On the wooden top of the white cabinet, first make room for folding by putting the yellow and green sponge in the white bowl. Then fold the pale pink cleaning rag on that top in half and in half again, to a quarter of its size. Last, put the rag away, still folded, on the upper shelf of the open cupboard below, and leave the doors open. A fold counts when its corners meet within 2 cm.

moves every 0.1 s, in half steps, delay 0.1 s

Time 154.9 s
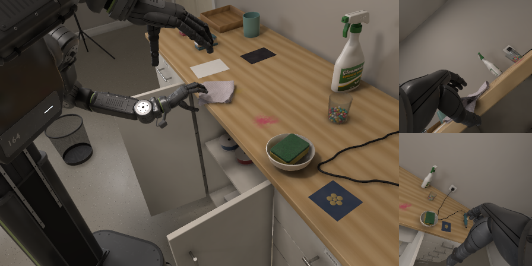C540 R483567383517598501598483508081t513490603i518589604m503590605r489590602l476588586e406543321 L481669493581553526450585483066t512500605i518421605m503421605r489421602l477420590e363646494

L520480509
L509476507
L501472506
L497472507
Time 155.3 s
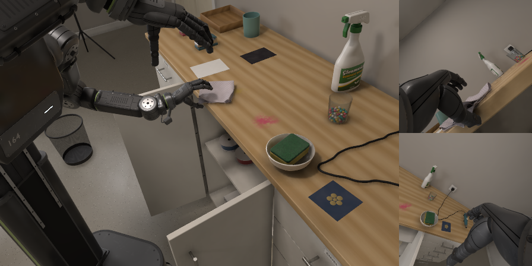C540 R483567383517598501598483508081t513490603i518589604m503590605r489590602l476588586e406543321 L484666495581553526450585483066t512500605i518421605m503421605r489421602l477420590e365647495

L493478509
L492482512
hold
L495494505
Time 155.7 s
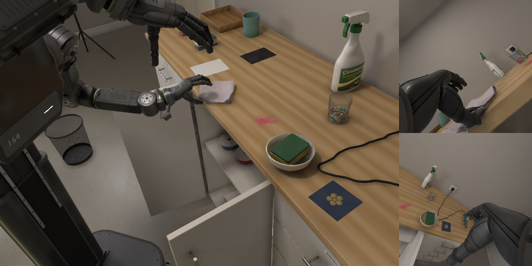C540 R483567383517598501598483508081t513490603i518589604m503590605r489590602l476588586e406543321 L484663496581553526450585483066t513500605i518421605m503421605r489421602l477420590e364646496

hold
hold
hold
L497500494t500495500i500506500m500506500r500505500l500505502
L494502491t500489500i500512500m500511500r500511500l500510502
